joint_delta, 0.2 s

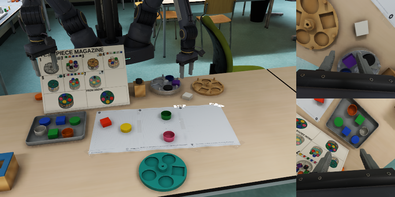R joints 9 27 1 85 -22 67 -37, 499 -327 266, 0 0 -100, 61 -79 0, 70. L joints 1 35 -25 111 -10 29 11, 405 330 101, 0 0 -100, 40 -92 0, 52. Torso joints 527. Base. Camera 1547 -141 722, -83 19 -53, 24 97 -3

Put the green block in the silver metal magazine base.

R523562515447489490404495 L534499487468530520522498 B500500500
